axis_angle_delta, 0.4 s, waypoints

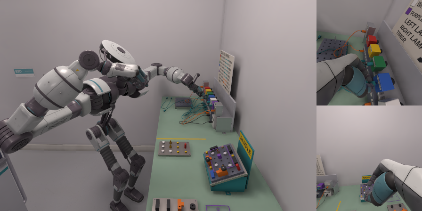R 495 -205 524, 11 62 -78, 96 15 26, 9, tips 21 37 153, 23 79 155, 9 54 92. L 474 660 169, 73 12 -67, 48 -79 38, 0, tips 23 -44 153, 24 -73 154, 9 -56 79. Base. Camera 1070 -854 786, -55 74 -40, 81 58 -4

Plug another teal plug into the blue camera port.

right position: 0.0 0.0 0.0; gripper: 0.9; thumb: 0.0 0.0 0.0; index: 0.0 0.1 0.0; middle: 0.0 0.0 0.0
left position: 0.3 0.2 0.0; thumb: 0.3 -2.0 -0.7; index: 0.4 2.1 -0.8; middle: 0.0 0.0 0.0
base: 0.0 0.0 0.0
